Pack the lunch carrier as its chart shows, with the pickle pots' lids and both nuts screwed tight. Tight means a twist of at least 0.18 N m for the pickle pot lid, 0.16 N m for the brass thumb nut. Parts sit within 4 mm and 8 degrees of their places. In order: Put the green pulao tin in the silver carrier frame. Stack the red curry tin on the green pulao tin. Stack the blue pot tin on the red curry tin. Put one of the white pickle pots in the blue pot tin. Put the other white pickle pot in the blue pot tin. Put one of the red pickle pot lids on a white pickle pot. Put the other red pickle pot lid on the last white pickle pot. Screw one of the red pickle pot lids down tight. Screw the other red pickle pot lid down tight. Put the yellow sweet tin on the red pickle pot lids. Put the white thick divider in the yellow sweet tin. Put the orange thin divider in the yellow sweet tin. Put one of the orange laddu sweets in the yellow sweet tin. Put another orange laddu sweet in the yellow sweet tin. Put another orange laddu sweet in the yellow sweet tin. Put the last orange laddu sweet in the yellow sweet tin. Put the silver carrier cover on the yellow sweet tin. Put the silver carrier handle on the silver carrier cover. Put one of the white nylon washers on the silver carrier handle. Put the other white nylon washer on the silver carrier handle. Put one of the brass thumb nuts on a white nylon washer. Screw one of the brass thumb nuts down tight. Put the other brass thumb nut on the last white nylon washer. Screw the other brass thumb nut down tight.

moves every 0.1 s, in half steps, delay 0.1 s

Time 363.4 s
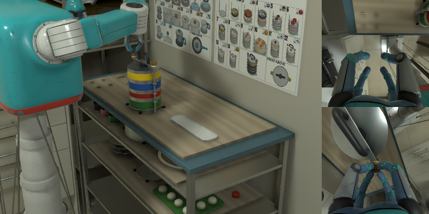C523 R470626703501600501441500581015t500486623i514500623m500515623r486500623e476579631 L409611733500600500597500476038t500526623i526500623m500474623r475500623e338553749

Rt500499501
R500508498500506500500r500500501
hold
hold
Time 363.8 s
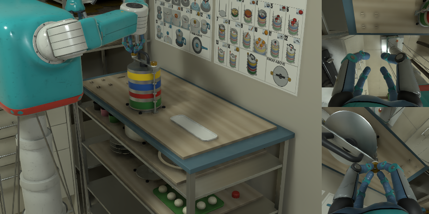C523 R470626703500600501459499591015t500486623i514500623m500515623r486500623e476579631 L409611733500600500597500476038t500526623i526500623m500474623r475500623e338553749

R500500500
R500494500498494500500
R500492500500452500500
R498492498500408500500
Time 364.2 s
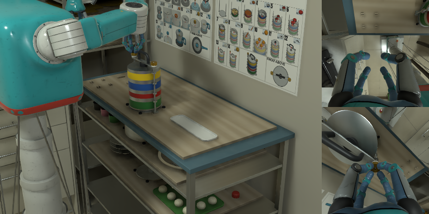C523 R470625703500600500445500583016t500485624i515500624m500515623r486500624e476579631 L409611734500600500597500476038t500526623i526500623m500474623r475500623e338553749

R500494498500388500500t500500499r500500499
R498496498500380500500
R498496500500382500500i501500500
R500496500500382500500i501500500
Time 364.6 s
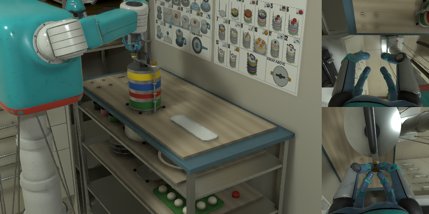C523 R470625703500600500401500511016t500485623i513500623m500515623r486500623e476578631 L409611734500600500597500476038t500526623i526500623m500474623r475500623e338553749

R498496498500382500500
R498496498500380498500
R498496500500382498500
R498498500500382500500
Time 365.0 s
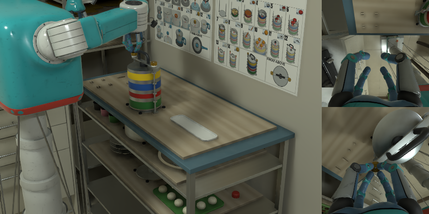C523 R470625703500600500430500429016t500485623i514500623m500515623r486500623e476577631 L409611733500600500597500476038t500526623i526500623m500474623r475500623e338553749

R498498498500382500500
R500496498500382500500e500504502
R500496498500382500500
R498498500500382500500
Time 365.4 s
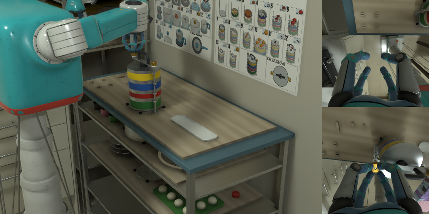C523 R470625703500600500512500401016t500485623i514500623m500515623r486500623e476577631 L409611733500600500597500476038t500526623i526500623m500474623r475500623e338553749

R498496500500382498500
R498496498500380498500
R500496498500380500500
R500496500500382500500
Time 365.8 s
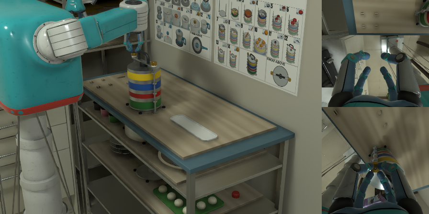C523 R470625703500600500585500448016t500485623i514500623m500515623r486500623e476577631 L409611733500600500597500476038t500526623i526500623m500474623r475500623e338553749

R498496500500382500500
R496496498498382500500
R498496498500382500500
R498498500500390500500
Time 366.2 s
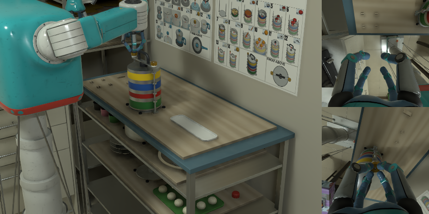C523 R470625703500600500594500535016t500485623i514500623m500515623r486500623e476576631 L409611733500600500597500476038t500526623i526500623m500474623r475500623e338553749

R500504498500432498500
R498510498500484500500
R500508498500546500500
R498508500500596500500e498516500
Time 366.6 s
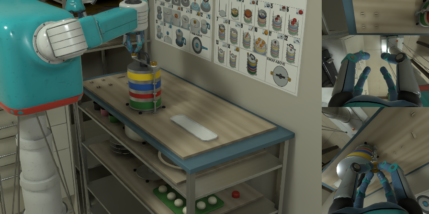C523 R470626703500600501587500548015t500485623i514500623m500515623r486500623e476577631 L409611733500600500597500476038t500526623i526500623m500474623r475500623e338553749

R498508500500616500500t500501501m500500501r500500501
R498508500500620502500t500502499i496500498m500496498r503500499
R498508500500622502500t500506497i490500495m500491495r509500496
R498508500500622500500t500508496i487500494m500488494r512500494
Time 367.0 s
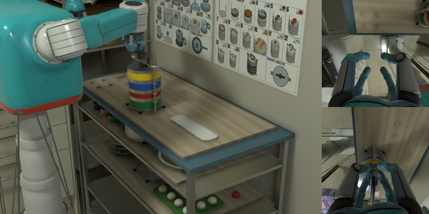C523 R470626703500600500593500464013t500487622i514500623m500514623r486500623e476578631 L409611733500600500597500476038t500526623i526500623m500474623r475500623e338553749

R498508500500622500500t500506497i489500495m500489495r510500495
R498508500500622500500t500507497i487500494m500487494r513500494
R498508500500622502500
R498508500502620502500t500506497i488500494m500488494r512500494
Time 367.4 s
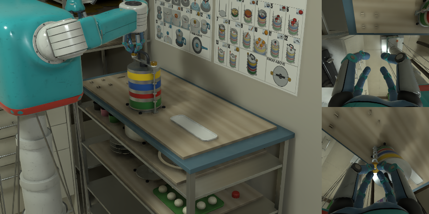C523 R470626703500600500529500404013t500488622i513500623m500514623r486500623e476578631 L409611733500600500597500476038t500526623i526500623m500474623r475500623e338553749

R498508500500622500500r511500495
R498508500500620500500t500505497i490500495m500490495r510500495
R498508500500620500500t500504498i491500496m500491496r509500496
R498508500500620500500
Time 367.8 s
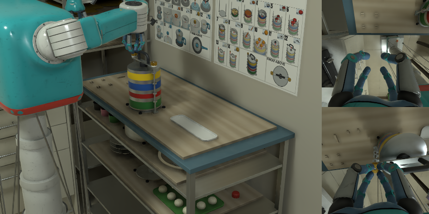C523 R470626703500600500443500417013t500487622i513500623m500514623r486500623e476578631 L409611733500600500597500476038t500526623i526500623m500474623r475500623e338553749

R498508502500622500500e496512502
R500508502500622500500e498516498
R500508500502622500500 Le500498500
R500508500500622500500m500492496r508500496
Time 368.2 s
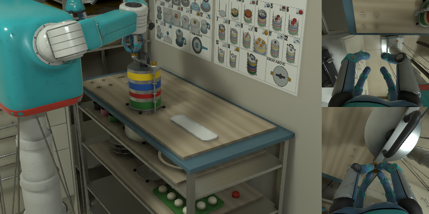C523 R470626703500600500400500494013t500487622i513500623m500514623r486500623e476579631 L409611733500600500597500476038t500526623i526500623m500474623r475500623e338553748

R500510500500620502500e498514502
R500508500502620500500i492500496
R500508500500622500500
R500508500500612500500
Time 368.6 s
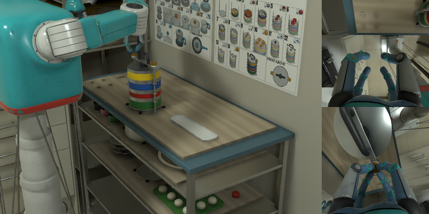C523 R470626703500600500432500574013t500487622i513500622m500514622r486500623e476580631 L409611733500600500597500476038t500526623i526500623m500474623r475500623e338552749

R500508500500572500500i491500496m500491496r509500496
R500508500500528500500t500505497i490500495m500490495r510500495
hold
hold
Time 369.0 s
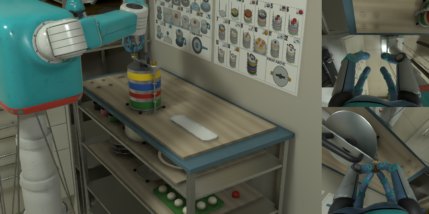C523 R470626703500600500458500591013t500487622i513500622m500514622r486500622e476580631 L409611733500600500597500476038t500526623i526500623m500474623r475500623e338552749

R500500500t500506497i488500494m500488494r512500494
R500492500500494500500t500508496i486500493m500486493r514500493
R500492500500452500500
R500492500500408500500
R500492500500386500500t500507496m500487493r513500493
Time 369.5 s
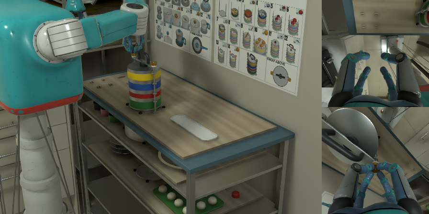C523 R470626703500600500437500578013t500487622i513500623m500514623r486500623e476580631 L409611733500600500597500476038t500526623i526500623m500474623r475500623e338552749

R500492500500382500500t500506497i488500494m500488494r512500494
R500492500500380500500i489500494m500489494r511500494
R500492500500382498500t500505497i490500495m500490495r510500495
R500492500502380498500m500491495r509500495
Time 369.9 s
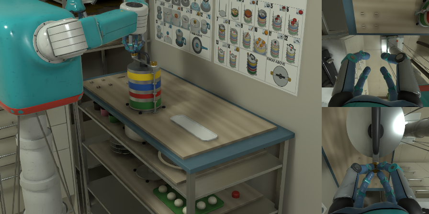C523 R470626703499600500400499500013t500487622i513500623m500514623r486500623e476578631 L409611733500600500597500476038t500526623i526500623m500474623r475500623e338552749

R500492500500380500500t500504498i491500496m500491496r509500496
R500492500500382500500
R500492500500382500500i490500495m500491495
R498492500502382500500e502502500
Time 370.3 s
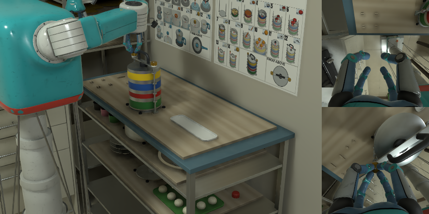C523 R470626703500600500438499421013t500487622i513500623m500514623r486500623e476578631 L409611733500600500597500476038t500526623i526500623m500474623r475500623e338552749

R498494500502382500500i492500496m500492496r508500496e502506500
R498494500500380500500t500501499i493500496m500493496r507500496
R498494500500380498500t500495502i501500500m500500501r500500501
R498494500500382500500t500495503
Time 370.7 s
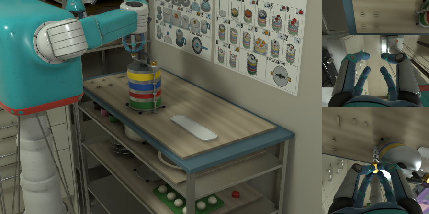C523 R470626703500600500523500403010t500491620i513500623m500514623r486500623e476578631 L409611733500600500597500476038t500526623i526500623m500474623r475500623e338553749

R498494500500382500500
R498498500500382500500
R500498498500382500500r500500499
R500498498500384500500
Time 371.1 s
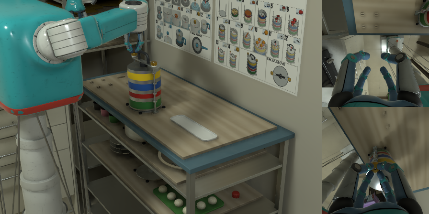C523 R470625703500600500591500458014t500486623i514500623m500513623r486500624e476577631 L409611733500600500597500476038t500526623i526500623m500474623r475500623e338553749

R500498498500382500500m500501500
R498496500500380500500
R498496500500388500500
R498506498500432500500
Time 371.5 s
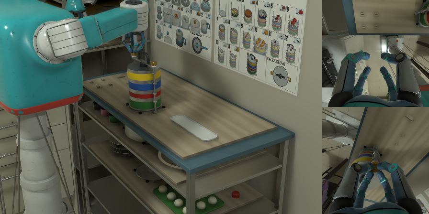C523 R470625703500600501590500544014t500486623i514500623m500514623r486500623e476577631 L409611733500600500597500476038t500526623i526500623m500474623r475500623e338553749

R498512498500484500500
R498512498498546500500
R498512498498594500500
R498512498500616500500r500500501e502514500
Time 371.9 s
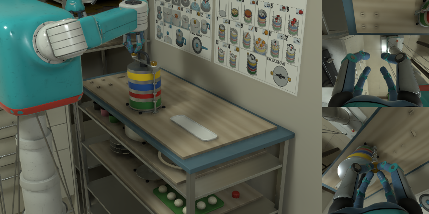C523 R470626703500600500592500539014t500486623i514500623m500514623r486500623e476577631 L409611733500600500597500476038t500526623i526500623m500474623r475500623e338553749

R498512498500620500500e500518502
R498512500500624502500t500499500
R498512500500622502500
R498512500500620500500t500499501
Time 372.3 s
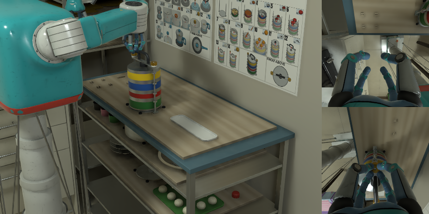C523 R470626703500600500588500453015t500486623i514500623m500515623r486500623e476578631 L409611733500600500597500476038t500526623i526500623m500474623r475500623e338552749

R498512500500622500500t500499501
R498512500500622500500
R498512500500620500500
R498512500500620500500
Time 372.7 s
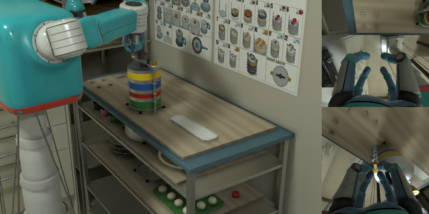C523 R470626703500600500518500402015t500486623i514500623m500514623r486500623e476578631 L409611733500600500597500476038t500526623i526500623m500474623r475500623e338552749

R498512500500622500500t500498501
R498512500500620500500m500499500
R498512500500622500500i500500501
R500512500500622500500r500500501
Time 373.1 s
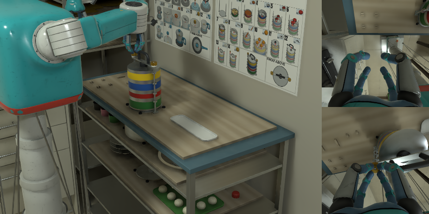C523 R470626703500600500435500424015t500486623i514500623m500514623r486500623e476578631 L409611733500600500597500476038t500526623i526500623m500474623r475500623e338552749

R500512500500624500500
R500512500500622502500
R500512500500622502500e498520504
R500512500500622500500e498518504
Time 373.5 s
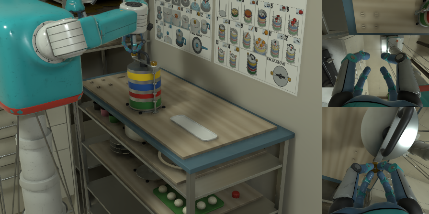C523 R470626703500600501400500505015t500486623i514500623m500514623r486500623e476580631 L409611733500600500597500476038t500526623i526500623m500474623r475500623e338553749

R500512500500622500500
R500512500500622502500
R500512500500612502500t500498501
R500512500498570500500r499500501
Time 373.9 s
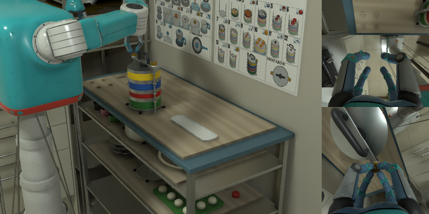C523 R470626703500600501441499581015t500486623i514500623m500514623r486500623e476580631 L409611733500600500597500476038t500526623i526500623m500474623r475500623e338553748

R500512500498528500500
hold
hold
R500502498t500494501i504500500m500504501r495500501
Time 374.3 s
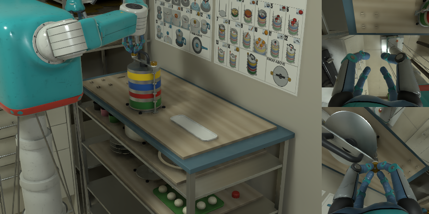C523 R470626703500600500459500591015t500486623i514500623m500514623r486500623e476580631 L409611733500600500597500476038t500526623i526500623m500474623r475500623e338553749

R500494498500496500500t500487501i511500500m500511501r488500501
R500494500500464500500t500487500i512500500m500511500r487500500
R498494500500428500500t500495500i507500500m500507500r492500500
R496494498500412500500t500501499r498500499
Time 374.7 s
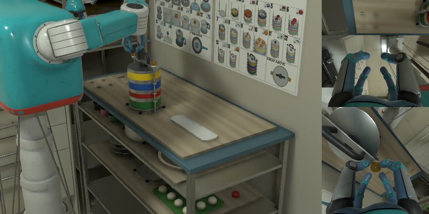C523 R470625703500600500436500577036t500474624i524500623m500523623r476500624e476580631 L409611733500600500597500476038t500526623i526500623m500474623r475500623e338553749

R498496498500410500500
R500496500500410500500i499500500
R500496500500412500500r501500500
R498496498500412500500
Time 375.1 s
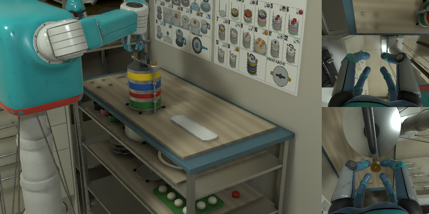C523 R470625703500600500402500519034t500476623i524500623m500524624r476500623e476579631 L409611733500600500597500476038t500526623i526500623m500474623r475500623e338553749

R498498498500418498500
R498504498500448498500
R498512500500482500500
R498512500
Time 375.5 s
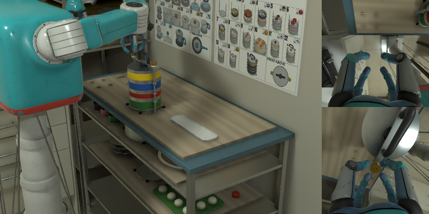C523 R470627703500600500402500479034t500476623i523500623m500524624r477500623e476579631 L409611733500600500597500476038t500526623i526500623m500474623r475500623e338553749

R498508498500500500500
R498504498
hold
hold
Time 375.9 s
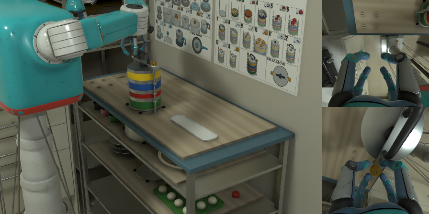C523 R470629703500600500402500479034t500476623i523500623m500524624r477500623e476580631 L409611733500600500597500476038t500526623i526500623m500474623r475500623e338553749

hold
Rt500505500i495500500m500494500r505500500
hold
Rt500505500i495500500m500494500r505500500
Rt500505500i494500500m500493499r506500500
Rt500505500i495500500r505500500
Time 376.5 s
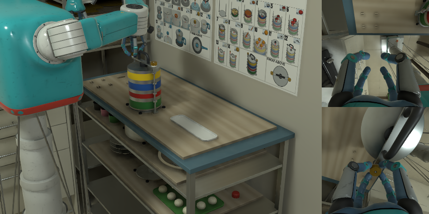C523 R470629703500600500402500479024t500481623i519500623m500519624r481500623e476580631 L409611733500600500597500476038t500526623i526500623m500474623r475500623e338553749

Rt500505498i493500497m500492496r507500497
Rt500512493i482500489m500481489r517500490
Rt500519488i472500481m500471481r527500482
Rt500520488i472500481m500471481r527500482
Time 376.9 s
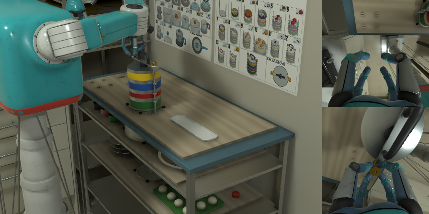C523 R470629703500600500402500479020t500483623i517500623m500517623r484500623e476580631 L409611734500600500597500476038t500526623i526500623m500474623r475500623e338553749

Rm500471481
Rt500519488
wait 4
R500492498
hold
hold
R498492500500540500500
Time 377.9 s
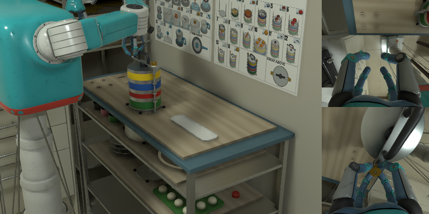C523 R470629703500600500402500479019t500484622i516500623m500516623r484500622e476580631 L409611734500600500597500476038t500526623i526500623m500474623r475500623e338553749

R498492500500578500500
R498492498500584500500e500504498
R498492498500576500500e500506498
R498492500500572498500e496504502
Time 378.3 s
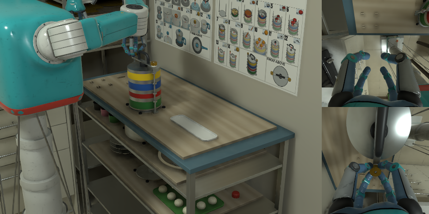C523 R470629703499600500405499530019t500484622i516500623m500516623r484500622e476581631 L409611734500600500597500476038t500526623i526500623m500474623r475500623e338553749

R498492498500566498500
R498492498500542500500
hold
hold
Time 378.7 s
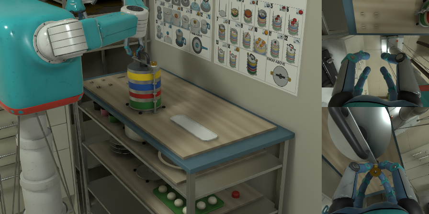C523 R470629703500600500423500564019t500484622i516500623m500516623r484500622e476582631 L409611734500600500597500476038t500526623i526500623m500474623r475500623e338553749

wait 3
R498490498
hold
hold
Rt500510495i485500492m500484492r514500493
Rt500499500i499500500m500499500r501500500
Rt500498500i501500500m500501500r499500500
Rt500498500i502500500m500503500r498500500
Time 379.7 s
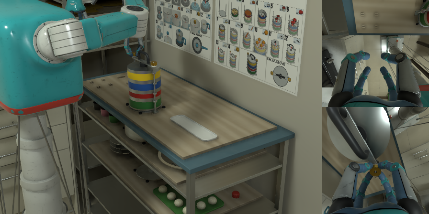C523 R470629703500600500423500564022t500482623i518500623m500518624r483500623e476582631 L409611734500600500597500476038t500526623i526500623m500474623r475500623e338553749

Rt500497499i503500499m500503499r497500499
Rt500494500i507500499m500507499r493500499
Ri506500500r493500500
Rm500505500
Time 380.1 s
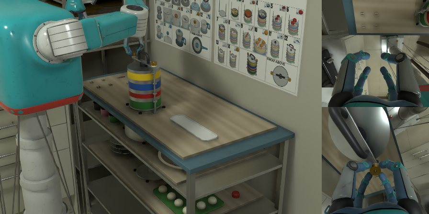C523 R470628703500600500423500564031t500477622i522500622m500522623r479500622e476581631 L409611733500600500597500476038t500526623i526500623m500474623r475500623e338553749

hold
hold
Rt500499500i501500500
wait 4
R498500500
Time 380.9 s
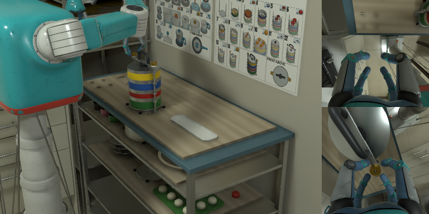C523 R470628703500600500423500564037t500474623i525500623m500525623r475500623e476581631 L409611733500600500597500476038t500526623i526500623m500474623r475500623e338553749

hold
hold
hold
R500496498502468500500
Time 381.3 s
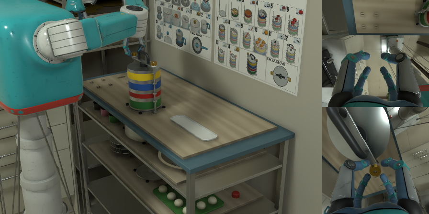C523 R470629703500600500423500564037t500474623i526500623m500525623r475500623e476582631 L409611733500600500597500476038t500526623i526500623m500474623r475500623e338553749

R500496498500434500500
R498496498500422500500
R496496500500420500500
R498496500500420500500
